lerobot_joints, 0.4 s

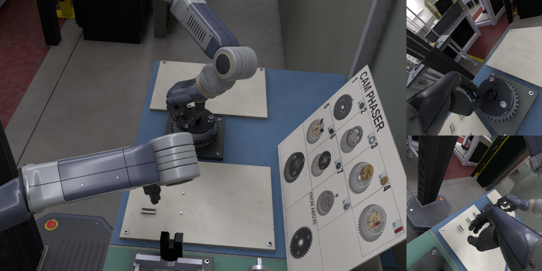R joints 68 68 -92 90 105 -87 -88, 387 -237 114, 1 0 -100, -34 94 0, 10, tips 15 35 125, 23 59 125, 6 60 125, -10 40 66, -21 39 60. L joints -4 72 -90 49 95 -110 -149, 431 21 81, 0 0 -100, 91 -41 0, 6, tips 16 -36 124, 24 -59 126, 5 -55 125, -10 -43 56, -22 -42 51. Torso joints 706. Base. Camera 487 -793 802, -1 73 -69, 100 6 4
{"right_j1.pos": 67.5, "right_j2.pos": 67.6, "right_j3.pos": -91.6, "right_j4.pos": 90.2, "right_j5.pos": 104.5, "right_j6.pos": -86.5, "right_j7.pos": -88.5, "right_grip.pos": 10, "right_thumb_x.pos": 14.8, "right_thumb_y.pos": 34.6, "right_thumb_z.pos": 124.7, "right_index_x.pos": 23.4, "right_index_y.pos": 59.3, "right_index_z.pos": 125.4, "right_middle_x.pos": 6.3, "right_middle_y.pos": 59.8, "right_middle_z.pos": 125.5, "right_ring_x.pos": -9.5, "right_ring_y.pos": 40.1, "right_ring_z.pos": 65.8, "right_little_x.pos": -21.0, "right_little_y.pos": 38.8, "right_little_z.pos": 59.8, "left_j1.pos": -3.6, "left_j2.pos": 72.4, "left_j3.pos": -90.1, "left_j4.pos": 49.0, "left_j5.pos": 95.0, "left_j6.pos": -110.3, "left_j7.pos": -149.0, "left_grip.pos": 6, "left_thumb_x.pos": 15.7, "left_thumb_y.pos": -36.0, "left_thumb_z.pos": 124.0, "left_index_x.pos": 23.7, "left_index_y.pos": -58.6, "left_index_z.pos": 125.5, "left_middle_x.pos": 5.5, "left_middle_y.pos": -55.1, "left_middle_z.pos": 124.7, "left_ring_x.pos": -9.9, "left_ring_y.pos": -43.0, "left_ring_z.pos": 55.9, "left_little_x.pos": -22.2, "left_little_y.pos": -42.0, "left_little_z.pos": 51.2, "t1.pos": 705.5, "forward.pos": 0.0, "left.pos": 0.0, "turn_left.pos": 0.0}

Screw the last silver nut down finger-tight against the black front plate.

{"right_j1.pos": 67.5, "right_j2.pos": 67.6, "right_j3.pos": -91.5, "right_j4.pos": 90.2, "right_j5.pos": 104.5, "right_j6.pos": -86.5, "right_j7.pos": -88.5, "right_grip.pos": 11, "right_thumb_x.pos": 15.0, "right_thumb_y.pos": 35.3, "right_thumb_z.pos": 124.7, "right_index_x.pos": 23.4, "right_index_y.pos": 59.3, "right_index_z.pos": 125.4, "right_middle_x.pos": 6.4, "right_middle_y.pos": 59.7, "right_middle_z.pos": 125.5, "right_ring_x.pos": -9.6, "right_ring_y.pos": 40.2, "right_ring_z.pos": 65.3, "right_little_x.pos": -20.8, "right_little_y.pos": 38.7, "right_little_z.pos": 59.9, "left_j1.pos": -2.1, "left_j2.pos": 71.5, "left_j3.pos": -88.3, "left_j4.pos": 49.1, "left_j5.pos": 95.9, "left_j6.pos": -109.4, "left_j7.pos": -143.6, "left_grip.pos": 13, "left_thumb_x.pos": 15.8, "left_thumb_y.pos": -33.5, "left_thumb_z.pos": 123.9, "left_index_x.pos": 23.7, "left_index_y.pos": -60.8, "left_index_z.pos": 125.6, "left_middle_x.pos": 5.5, "left_middle_y.pos": -60.2, "left_middle_z.pos": 124.8, "left_ring_x.pos": -9.9, "left_ring_y.pos": -40.8, "left_ring_z.pos": 60.6, "left_little_x.pos": -21.7, "left_little_y.pos": -40.4, "left_little_z.pos": 55.3, "t1.pos": 705.3, "forward.pos": 0.0, "left.pos": 0.0, "turn_left.pos": 0.0}
